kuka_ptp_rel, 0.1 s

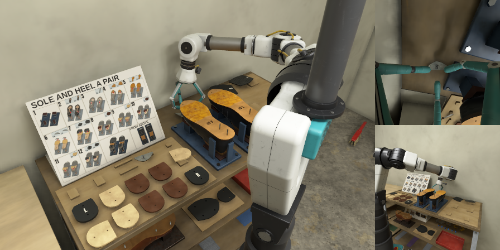R joints 55 65 -59 78 -95 81 45, 545 -400 28, 3 17 -99, -81 58 7, 36, tips 0 -25 167, 21 12 167, -22 12 167. Torso joints 363. Base. Camera -67 510 823, 42 -66 -62, -84 -54 0

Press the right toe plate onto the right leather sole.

PTP_REL {A1 -0.71, A2 -0.42, A3 -0.10, A4 -0.80, A5 0.17, A6 -0.86, A7 -0.40}
GRIP(36.6)
